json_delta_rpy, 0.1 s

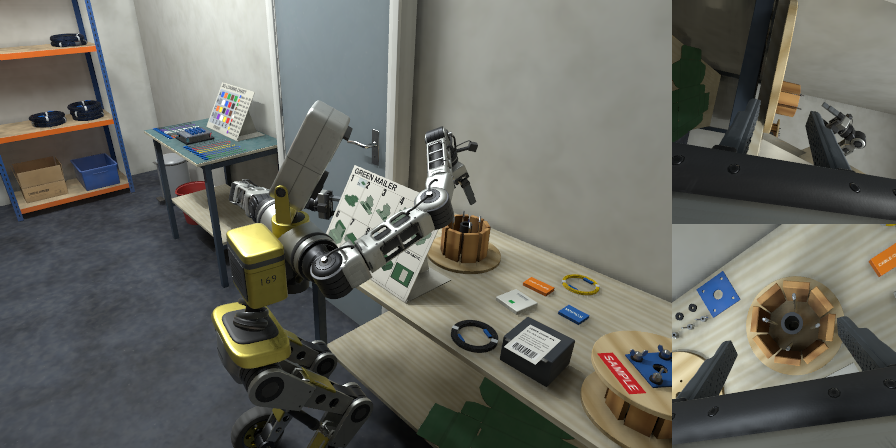R 592 -63 1025, 46 -9 -88, -19 -98 0, 108. L 453 410 818, 63 -78 0, 0 0 100, 50. Base. Camera -393 -1071 1620, 42 79 -46, 88 -48 -2

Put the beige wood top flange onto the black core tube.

{"left": {"position": {"x": 0.0, "y": 0.0, "z": -2.7}}}
